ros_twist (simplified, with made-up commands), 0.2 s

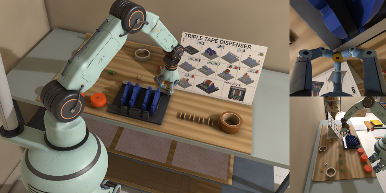R 459 -277 51, 0 0 -100, 90 45 0, 22, tips 0 -20 132, 17 9 132, -16 9 132. Base. Camera -612 -478 1035, 69 21 -69, 32 -95 3

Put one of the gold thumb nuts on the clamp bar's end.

twist: {linear: {x: -0.001, y: 0.001, z: -0.005}, angular: {x: 0.00, y: 0.00, z: 0.00}}
gripper: {position: 0.007}
thumb: {thumb_x: 0.000, thumb_y: 0.000, thumb_z: 0.000}
index: {index_x: 0.000, index_y: 0.000, index_z: 0.000}
middle: {middle_x: 0.000, middle_y: 0.000, middle_z: 0.000}
cmd_vel: {linear: {x: 0.000, y: 0.000}, angular: {z: 0.00}}
